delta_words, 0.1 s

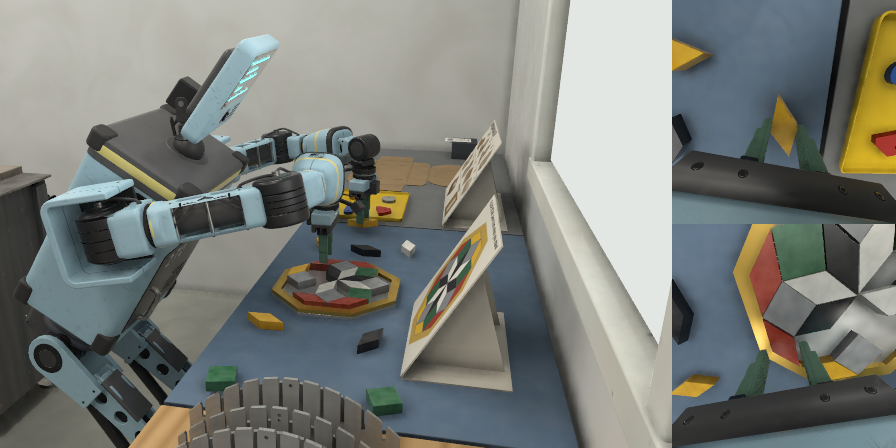R -21 566 1429, 0 100 0, -19 0 -98, 43. L 84 569 1730, 0 100 0, 40 0 91, 33. Base. Camera 1464, 0 32 95, 100 -1 0

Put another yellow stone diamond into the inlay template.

R right 5 up 14 near 16 ccw 2 open 7 L right 1 up 27 near 18 cw 5 close 10
